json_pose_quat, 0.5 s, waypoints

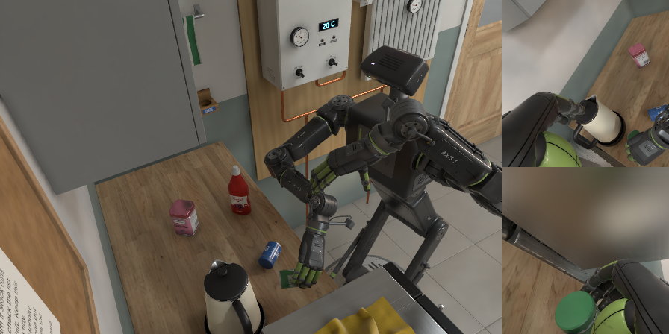R 529 131 1011, 41 -23 -88, 52 85 1, 47, tips 16 16 124, 21 78 125, 4 77 126, -13 70 121, -28 87 110. L 470 204 1386, 4 -5 -100, -75 66 -7, 96, tips 15 12 123, 21 -106 124, 4 -106 125, -13 -107 122, -28 -104 102. Base. Camera 977 678 2002, -39 -68 -62, -82 56 -9
{"right": {"position": [0.529, 0.131, 1.011], "rotation": [0.235, 0.264, 0.934, -0.059], "gripper": 0.047, "thumb": [0.016, 0.016, 0.124], "index": [0.021, 0.078, 0.125], "middle": [0.004, 0.077, 0.126], "ring": [-0.013, 0.070, 0.121], "little": [-0.028, 0.087, 0.110]}, "left": {"position": [0.470, 0.204, 1.386], "rotation": [0.009, -0.410, 0.911, -0.033], "gripper": 0.096, "thumb": [0.015, 0.012, 0.123], "index": [0.021, -0.106, 0.124], "middle": [0.004, -0.106, 0.125], "ring": [-0.013, -0.107, 0.122], "little": [-0.028, -0.104, 0.102]}, "base": [0.000, 0.000, 0.000]}

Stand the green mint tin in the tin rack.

{"right": {"position": [0.528, 0.129, 1.021], "rotation": [0.234, 0.264, 0.934, -0.061], "gripper": 0.032, "thumb": [0.017, 0.047, 0.116], "index": [0.020, 0.059, 0.122], "middle": [0.004, 0.065, 0.122], "ring": [-0.013, 0.068, 0.121], "little": [-0.028, 0.089, 0.110]}, "left": {"position": [0.471, 0.204, 1.385], "rotation": [0.009, -0.410, 0.911, -0.032]}}
